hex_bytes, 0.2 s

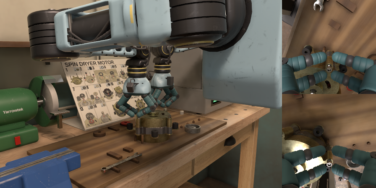R 76 220 905, 0 100 0, 80 0 60, 9, tips 19 -13 108, 19 12 108, -19 12 108, -19 -12 108. L -13 219 768, 0 100 0, -97 0 22, 7, tips 18 12 107, 19 -11 107, -19 -11 107, -19 11 107. Base. Camera 318, 0 18 98, 100 0 0

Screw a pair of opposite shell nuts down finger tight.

800800800800800800EE58007FE8148008248148008138158007DC814800800800800800800EF880081D81A8007C982F8007C8835800838835800800800
